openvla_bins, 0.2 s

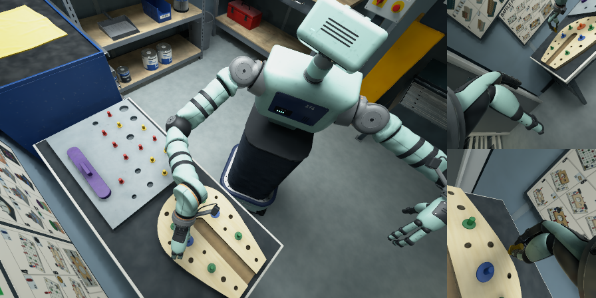R -127 300 611, -15 60 78, -26 74 -62, 3, tips 13 31 104, 18 50 105, 4 44 105. L 446 191 511, -13 53 84, 70 -55 45, 81, tips 13 10 103, 18 -89 104, 3 -90 105. Base. Camera 794, 13 -53 -84

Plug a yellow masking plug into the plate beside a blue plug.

143 148 132 127 123 123 0 128 128 128 128 128 128 128 128 128 128 128 128 128 128 128 255 128 128 128 128 128 128 128 128 128 128 128 128
